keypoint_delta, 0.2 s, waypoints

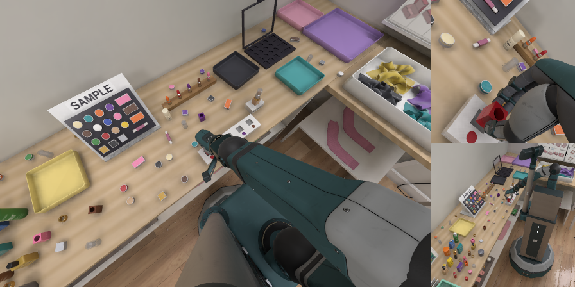R -31 541 192, 4 100 3, -63 0 77, 19, tips 15 27 124, 22 62 126, 4 62 125. Base. Head 52 69. Camera 606, 0 93 36, 100 0 0

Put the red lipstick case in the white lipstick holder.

R501505499491499512509499489t501517495i499488496m500494498 B500500500
